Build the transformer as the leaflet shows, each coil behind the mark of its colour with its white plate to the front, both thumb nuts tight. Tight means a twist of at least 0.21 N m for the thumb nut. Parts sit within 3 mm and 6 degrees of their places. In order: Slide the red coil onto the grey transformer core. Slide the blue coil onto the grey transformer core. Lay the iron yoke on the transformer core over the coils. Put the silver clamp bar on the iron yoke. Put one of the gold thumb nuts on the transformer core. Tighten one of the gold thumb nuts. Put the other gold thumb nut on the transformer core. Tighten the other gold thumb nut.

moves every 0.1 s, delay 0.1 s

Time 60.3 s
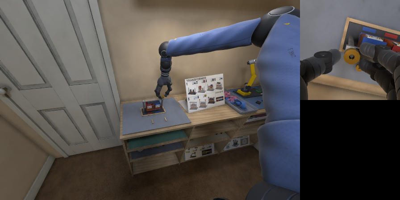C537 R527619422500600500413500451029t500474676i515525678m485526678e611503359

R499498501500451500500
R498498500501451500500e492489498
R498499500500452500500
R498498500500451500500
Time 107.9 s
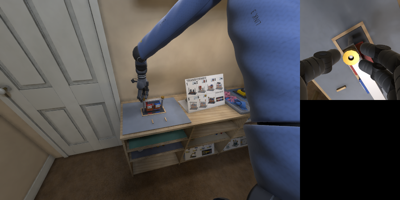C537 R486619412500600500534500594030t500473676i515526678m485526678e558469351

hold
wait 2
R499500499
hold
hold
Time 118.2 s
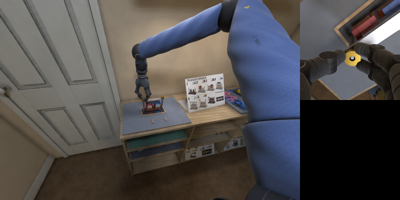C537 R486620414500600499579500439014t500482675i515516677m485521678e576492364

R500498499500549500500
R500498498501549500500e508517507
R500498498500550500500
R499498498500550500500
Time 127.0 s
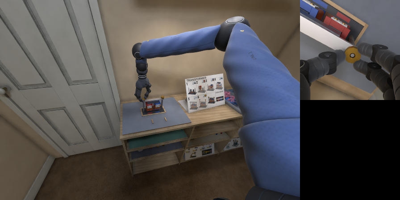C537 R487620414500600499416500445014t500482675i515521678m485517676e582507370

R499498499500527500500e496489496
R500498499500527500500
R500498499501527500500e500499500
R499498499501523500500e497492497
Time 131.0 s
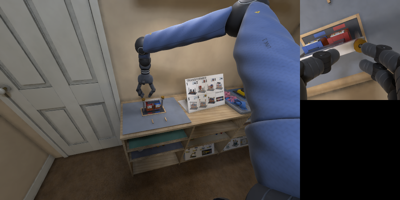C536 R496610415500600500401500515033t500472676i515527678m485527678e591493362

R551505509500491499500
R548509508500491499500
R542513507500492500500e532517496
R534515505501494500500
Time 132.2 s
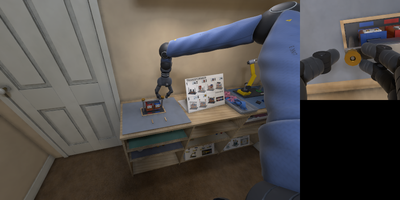C537 R527620421500600500400500496033t500471676i515527678m485527678e611500358

R498498502500503500500t500511500i500488500m500489500
R499498500501504500500t500504500i500499499m500497500
R500499499501503500500t500503497i500496497m500500498
R500500499500502500500t500512493i500489494m500494496
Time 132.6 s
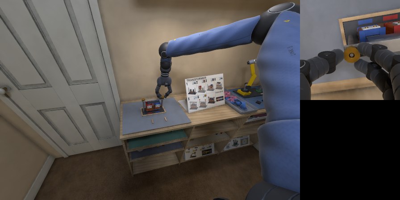C536 R527620423499600500400499501019t500479677i515522679m485519678e610501359

R500499499t500520490i500481492m500487494
R500498499500503499500
R500497499501510499500t500519492i500480493m500488496
R500497498501517500500t500517493i500482494m500491497
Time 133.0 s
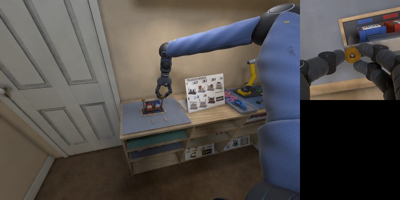C537 R527620423500600500400500504015t500481675i515522677m485516676e610501359

R500497498500520500500t500513495i500484495m500495499e502505502
R500498498500521500500t500515494i500483495m500492498
R499498498500521500500t500517493i500481493m500489496
R500498499500522500500t500519492i500481493m500488495
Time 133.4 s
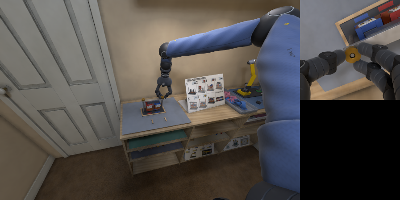C537 R527620422500600500405500531014t500481675i515521678m485517676e611503359

R500498499500522500500m500487495e501506502
R500498499500521500500
R500498499500517500500
R499498499500495500500
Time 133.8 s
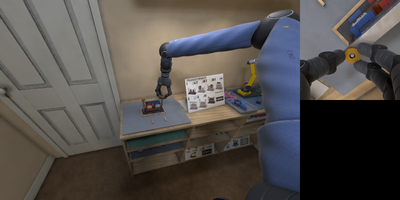C537 R527620422499600500419500558015t500481675i515520678m485517677e613505360

hold
hold
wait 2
Rt500512495i500489496m500492497
Rt500502499i500498499m500499499
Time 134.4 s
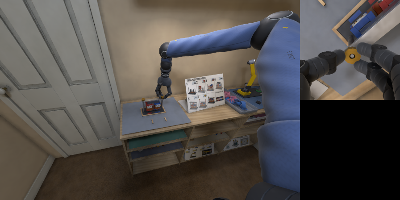C537 R527620422499600500416499554016t500480675i515521678m485518677e613506360

Rt500499500i500501500m500501500
R500498499t500498500i500502500m500502500
Rt500497500i500503500m500503500
Rt500494500i500506500m500507500
Rt500484501i500516500m500518501
Rt500482501i500521499m500520501
Ri500514500m500515501
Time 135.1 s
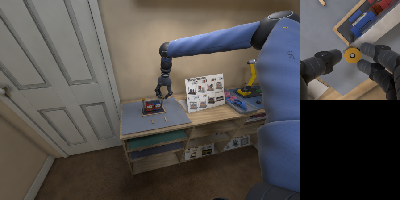C537 R527620422499600500416499554038t500469676i515531678m485529677e613506360

Ri500506500
Rt500497500
R499498499i500499500
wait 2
R499493498
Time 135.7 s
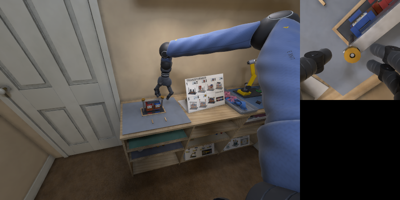C537 R527620422499600500416500554059t500459676i515541678m485540678e613506360

R499483497e499492497
R500470494e501486493
R501457487500500499500e504480488
R503452478e508478484
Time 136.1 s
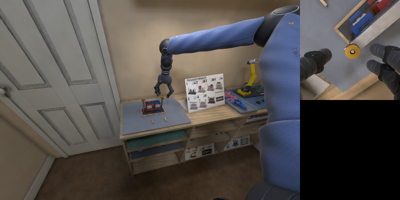C537 R527611420499600500416499554059t500458676i515541678m485540678e614499356

R505456469e514481482
R507466467e515484482
R505477471e510481482
R503487480e503482486
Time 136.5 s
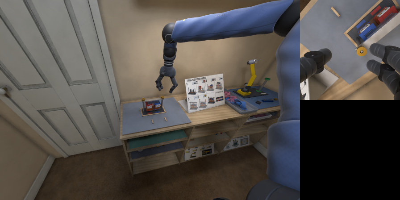C536 R530595410500600501416499554059t500458676i515541678m485540678e619492350

R500494490
hold
R500499499
hold
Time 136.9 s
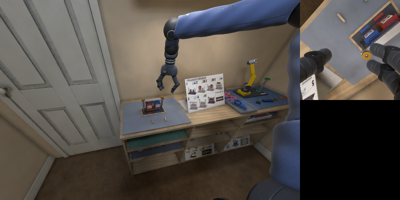C536 R530592405500600500416500554059t500458676i515541678m485540678e620487346

hold
hold
R498498498
R498498498
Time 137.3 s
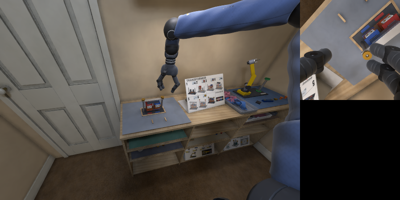C536 R531592405500600500416500554059t500458676i515541678m485540678e620487346

hold
hold
hold
hold
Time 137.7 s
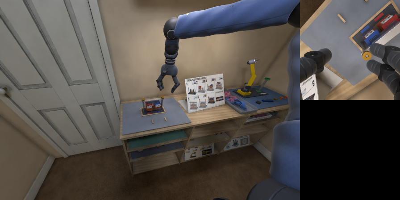C536 R530592405500600500416500554059t500458676i515541678m485540678e620487346

hold
hold
hold
hold
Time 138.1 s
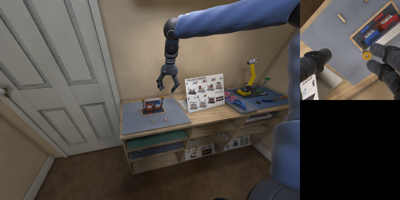C536 R530592405500600500416500554059t500458676i515541678m485540678e620487346

done
